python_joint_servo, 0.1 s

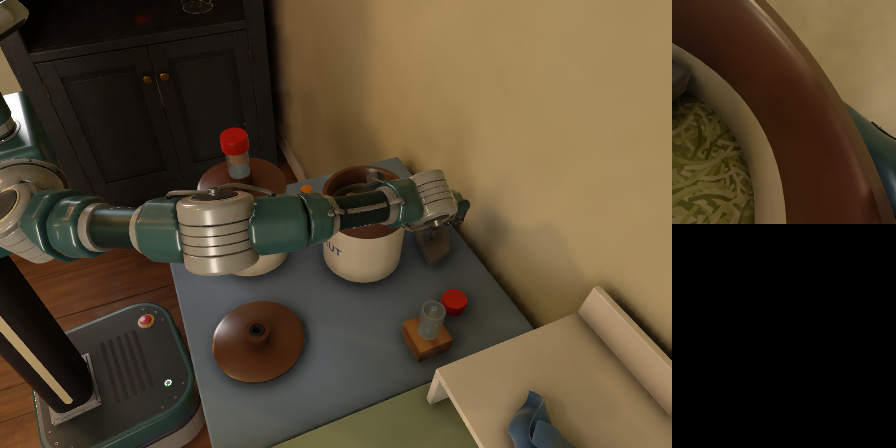R joints -65 133 43 52 151 -47 -49, 701 -379 794, 7 3 -100, 87 49 8, 6, tips 15 33 124, 15 62 125, 7 45 63, -10 43 56, -22 42 51. Torso joints 444. Camera 200 -848 1491, 35 59 -72, 87 -50 1
arm.servo_j([-1.142, 2.326, 0.754, 0.907, 2.627, -0.819, -0.852])
arm.gripper.move(0.006)
arm.move_thumb(0.015, 0.033, 0.124)
arm.move_index(0.015, 0.062, 0.125)
arm.move_middle(0.007, 0.045, 0.063)
arm.move_ring(-0.010, 0.043, 0.056)
arm.move_little(-0.022, 0.042, 0.051)
torso.move(0.444)

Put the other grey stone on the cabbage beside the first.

arm.servo_j([-1.139, 2.327, 0.756, 0.903, 2.627, -0.825, -0.851])
arm.gripper.move(0.000)
arm.move_thumb(0.017, 0.052, 0.117)
arm.move_index(0.019, 0.041, 0.117)
arm.move_middle(0.007, 0.044, 0.063)
arm.move_little(-0.021, 0.042, 0.051)
